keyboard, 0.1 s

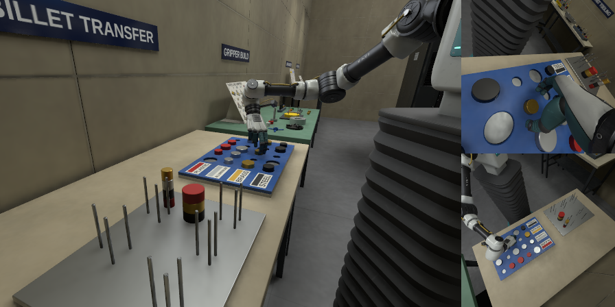R 126 301 913, 0 100 0, 21 0 -98, 68, tips 15 5 124, 24 88 125, 6 88 125, -10 40 60, -22 39 55. Base. Camera 339, 1 34 94, 100 -3 0

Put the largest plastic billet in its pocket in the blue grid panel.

> a7 r9 s15 e2 index 0 -1 0
